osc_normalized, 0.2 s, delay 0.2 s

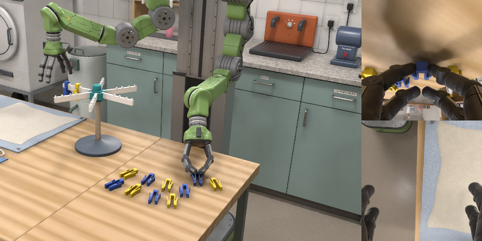R 346 -473 165, 0 0 -100, 100 7 0, 126, tips 18 -74 147, 18 74 147, -18 74 147, -18 -74 147. L 550 297 31, 58 33 -74, -49 87 0, 14, tips 18 15 147, 18 -15 147, -18 -9 145, -18 8 145. Base. Camera 1740 828 741, -83 -42 -38, -47 88 5

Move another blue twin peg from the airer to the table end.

[0.000, 0.000, 0.000, 0.000, 0.000, 0.000, -1.00, 0.000, 0.000, 0.000, 0.000, 0.000, 0.000, 0.000, 0.000, 0.000, 0.000, 0.000, 0.000, 0.013, -0.141, 0.227, -0.016, 0.042, -0.159, 0.42, 0.000, 0.054, 0.000, 0.000, -0.050, 0.000, 0.000, -0.067, 0.004, 0.000, 0.070, 0.004, 0.000, 0.000, 0.000]
